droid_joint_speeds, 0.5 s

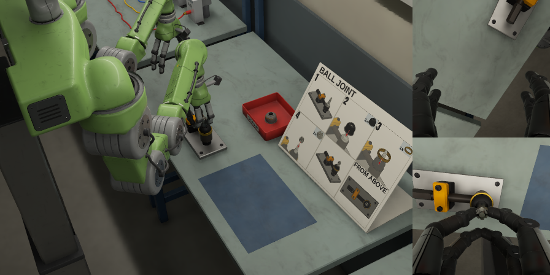R joints -51 15 49 40 132 131 -94, 407 204 115, 0 0 -100, 13 -99 0, 11, tips 18 -12 146, 18 15 145, -18 5 145, -18 -6 145. L joints 38 -3 75 41 61 -149 48, 442 480 181, 0 0 -100, -91 -42 0, 126, tips 18 74 146, 18 -74 146, -18 -74 147, -18 74 147. Torso joints 807. Base. Camera -70 -1061 1260, 27 69 -67, 90 -43 -8

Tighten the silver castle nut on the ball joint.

[-0.01, 0.09, -0.15, 0.07, -0.02, 0.04, 0.70, 1.00, 0.000, 0.000, 0.000, 0.000, 0.000, 0.000, 0.000, 0.000, 0.000, 0.000, 0.000, 0.000, 0.00, 0.00, 0.00, 0.00, 0.00, 0.00, 0.00, 0.00, 0.000, 0.000, 0.000, 0.000, 0.000, 0.000, 0.000, 0.000, 0.000, 0.000, 0.000, 0.000, 0.000, 0.000, 0.000, 0.000]
